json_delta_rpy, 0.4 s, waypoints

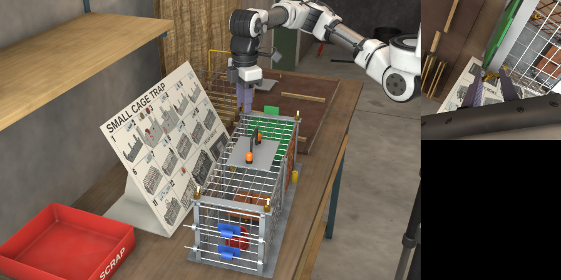R 635 192 181, 0 0 -100, -72 70 0, 31. Base. Camera 258 1240 732, 36 -78 -51, -91 -40 -2

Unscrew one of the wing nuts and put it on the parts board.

{"arm": {"position": {"x": -0.2, "y": 0.2, "z": 2.1}, "rotation": {"roll": 0.0, "pitch": 0.1, "yaw": 49.8}, "grip": 0.00}}
